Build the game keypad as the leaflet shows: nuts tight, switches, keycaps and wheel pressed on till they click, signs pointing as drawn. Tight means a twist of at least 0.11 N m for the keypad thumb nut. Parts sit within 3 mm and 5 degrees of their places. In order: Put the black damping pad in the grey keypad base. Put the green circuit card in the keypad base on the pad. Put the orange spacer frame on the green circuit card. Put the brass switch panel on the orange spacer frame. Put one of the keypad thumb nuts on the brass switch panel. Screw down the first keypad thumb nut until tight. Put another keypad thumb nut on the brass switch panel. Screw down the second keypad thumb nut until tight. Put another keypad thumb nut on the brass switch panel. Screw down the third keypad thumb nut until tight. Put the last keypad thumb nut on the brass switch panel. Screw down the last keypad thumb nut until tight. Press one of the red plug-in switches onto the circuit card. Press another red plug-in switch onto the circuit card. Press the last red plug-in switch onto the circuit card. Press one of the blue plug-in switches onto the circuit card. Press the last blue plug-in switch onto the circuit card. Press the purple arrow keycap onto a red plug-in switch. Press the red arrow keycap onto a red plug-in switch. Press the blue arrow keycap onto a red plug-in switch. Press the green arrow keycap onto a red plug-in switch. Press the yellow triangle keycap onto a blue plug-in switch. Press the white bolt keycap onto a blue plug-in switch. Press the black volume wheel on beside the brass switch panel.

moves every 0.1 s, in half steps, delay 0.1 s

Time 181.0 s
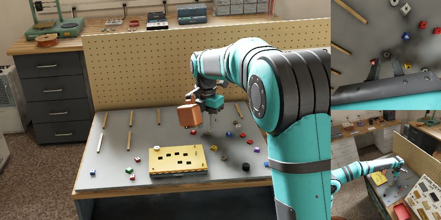C530 R528666494499600500580500439030

hold
hold
R502500499500484500500
R504502499502468499500
R508506501502454499500
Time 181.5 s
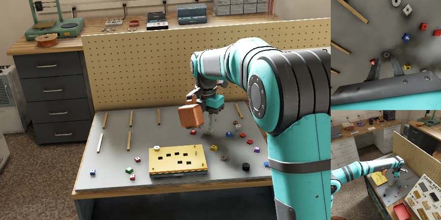C530 R528666494500600500582500442030

R508506501502452499500
R508504501500458500500
R506502501500468500500
R503500500500478500500
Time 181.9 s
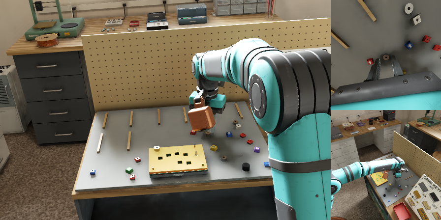C530 R529667495500600500593500463030

hold
hold
hold
hold
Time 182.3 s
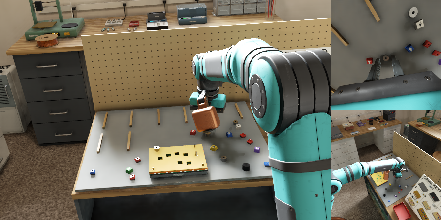C530 R530667495500600500596500470030

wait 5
R500500497
R500506497500500500503
R499512496
R498518497500500500497
R496520498
R497516500
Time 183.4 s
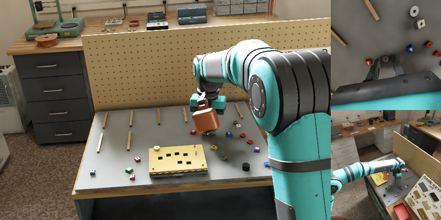C530 R530669495500600500596500470033

R499510498500500500497
hold
hold
hold
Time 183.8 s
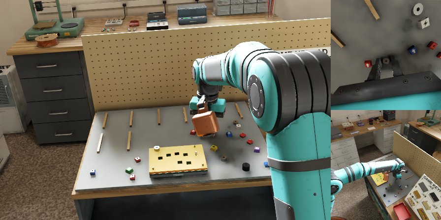C530 R529672495500600500596500470027

R499498498
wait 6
R498496497500500500496
hold
R499496498500500500496
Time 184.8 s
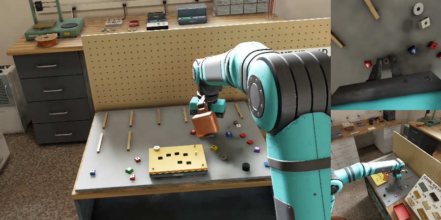C530 R529672495500600500596500470023

hold
R500496497502500499496
hold
R499496496500500500496
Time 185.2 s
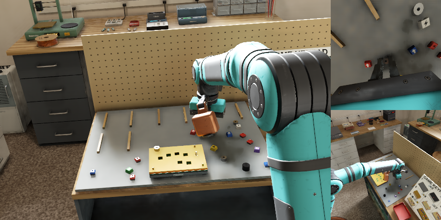C530 R529672495500600500596500470016

R499496498
R499498498
hold
hold
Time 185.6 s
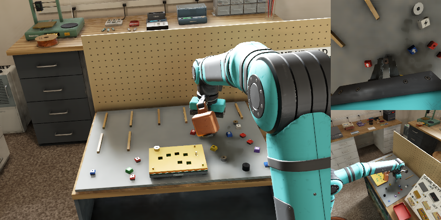C530 R529672495500600500595500470016

hold
R500484497502498499500
R500472497502496499500
R500454497502492499500
R499446498500488500500
R498450497500484500500
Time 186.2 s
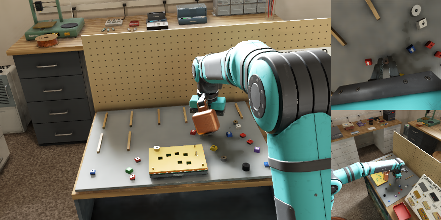C530 R529668494500600500596500473016

R495462489500482500500
R486474470500482500500
R474482450500482500500
R464486428500482500500
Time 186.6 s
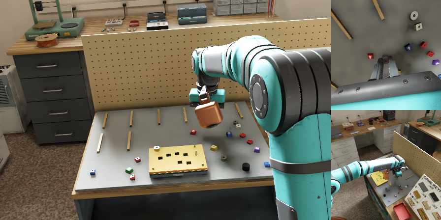C530 R528663493500600500598500482016

R457488415500482500500
R454492410500482500500
R455494412500482500500
R460498423500482500500
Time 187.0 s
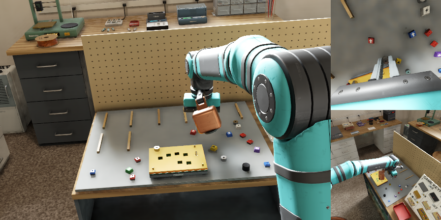C530 R523661482500600500600500490016

R468504437500482500500
R475508454500486500500
R482512468498490501500
R489508481
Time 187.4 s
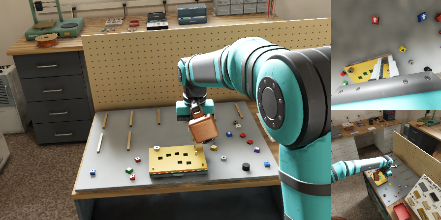C530 R517662471500600500600500500016

R495504489498496501500
hold
hold
hold
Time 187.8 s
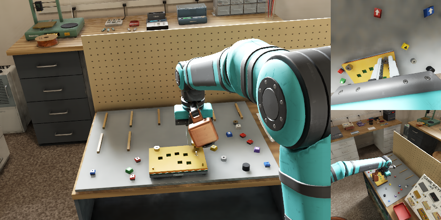C530 R516663470500600500600500502016

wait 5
R500496497
R503496498
R503498498
R502500499
R499502498
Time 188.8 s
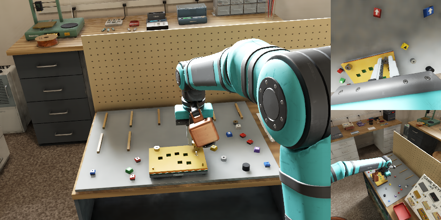C530 R517663469500600500600500502016

R499502498
R499502498
R500502497
R502502499
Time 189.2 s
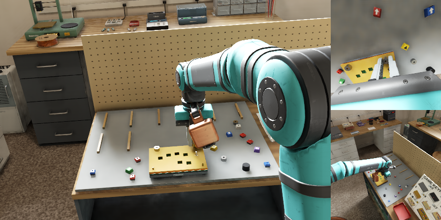C530 R516664469500600500600500502016

R502504499
R502504499
R500502497
hold
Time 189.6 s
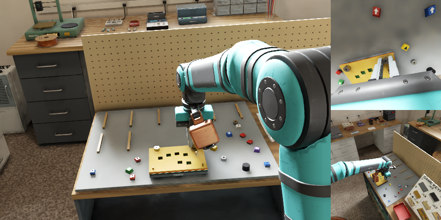C530 R517665469500600499600500502016

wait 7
R500500497502520499500
R500500497502544499500
R500500497500578500500
R499500498500606500500
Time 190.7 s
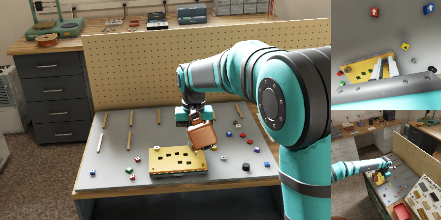C530 R517665469500600500600500495016

R499500498500624500500
R499500498500634500500
R499500498500636500500
R499500498501638502500
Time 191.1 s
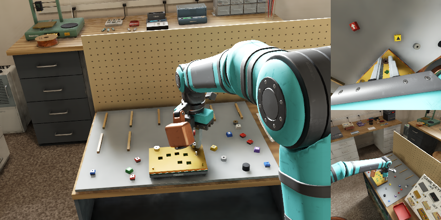C530 R516665470500600500574500433016

R499500498501638502500
R499500498501638502500
R499500498501638502500
R497500500500638500500
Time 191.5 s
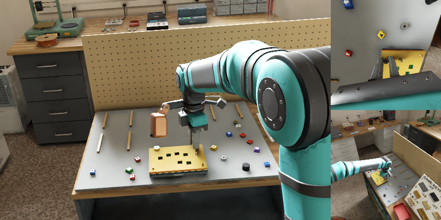C530 R516665470500600500511500401016

R497500500500638500500
R497500500500638500500
R499500498501640502500
R499500498501640502500
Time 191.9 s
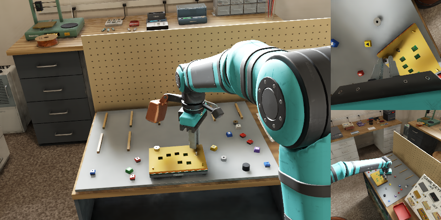C530 R517665470500600499442499418016

R500500500501640502500
R500500500500638500500
R500500500500638500500
R500500500500638500500
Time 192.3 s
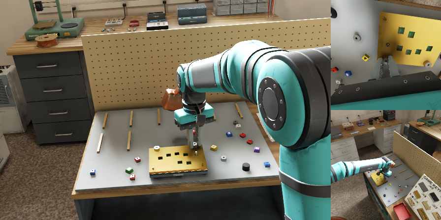C530 R517665470499600499402499479016

R500500500502638499500
R500500500500638500500
R500500500499638498500
R500500500499638498500
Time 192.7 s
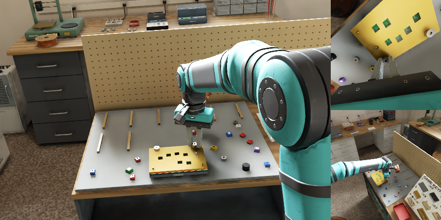C530 R517665470499600500409499541016

R500500497499638498500
R500500497500638500500
R500498497500638500500
R500498497500638500500
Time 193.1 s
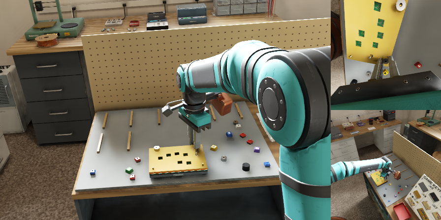C530 R517665470499600500468500595016

R500498497499638498500
R500498497499638498500
R500500497497638500500
R500500497498634501500
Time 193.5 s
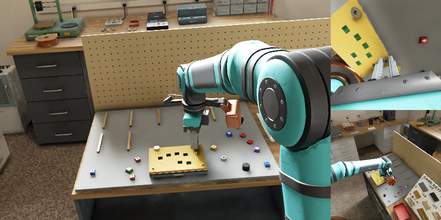C530 R517665470500600501540500592016

R500500497498618501500
R499500496498594501500
R499498496498560501500
hold
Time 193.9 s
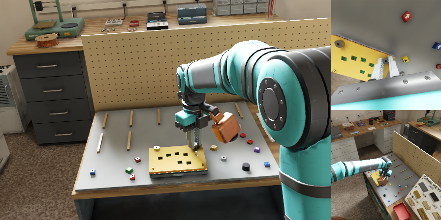C530 R517665469500600501585500552016

hold
R500498497500504500500
hold
hold
